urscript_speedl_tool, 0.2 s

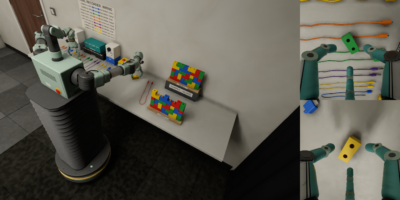R -45 1016 1427, -6 99 16, 38 17 -91, 78, tips 0 -47 147, 41 24 147, -41 24 147. L -706 968 1651, 0 100 5, 5 -5 100, 69, tips 0 42 147, 37 -21 147, -37 -21 147. Base. Camera 1069, 7 69 72, 100 -10 0

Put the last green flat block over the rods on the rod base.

speedl(in_tool([0.001, 0.013, 0.084, 0.02, -0.02, 0.05]), a=5) # right
rq_move(155) # right
set_thumb([0.000, 0.047, 0.000]) # right
set_index([-0.041, -0.025, 0.000]) # right
set_middle([0.041, -0.025, 0.000]) # right
speedl(in_tool([0.000, 0.000, 0.000, 0.00, 0.00, 0.00]), a=5) # left
rq_move(131) # left
set_thumb([0.000, 0.000, 0.000]) # left
set_index([0.000, 0.000, 0.000]) # left
set_middle([0.000, 0.000, 0.000]) # left
set_base([0.000, 0.000, 0.00])
